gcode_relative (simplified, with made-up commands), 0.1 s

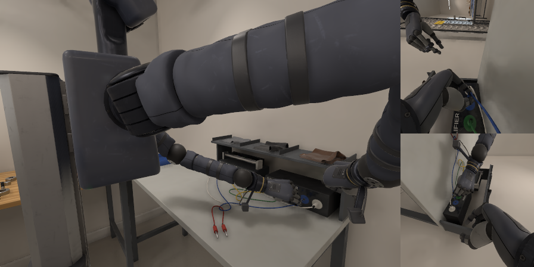R 602 -319 169, 79 0 -62, 0 100 0, 12, tips 14 28 124, 15 66 125, 7 43 74, -10 40 66, -22 39 60. L 632 -151 50, 80 -11 -59, -9 95 -31, 2, tips 15 -35 125, 15 -59 127, 7 -45 63, -10 -43 56, -22 -42 51. Base. Camera -24 -542 432, 51 85 -15, 86 -52 -2

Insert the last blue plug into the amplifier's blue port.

T1 G91 G1 X0.0 Y0.0 Z0.0 A0.0 B0.0 C0.0 S12.3
T2 G91 G1 X0.1 Y0.0 Z-0.6 A0.0 B0.0 C0.0 S0.0
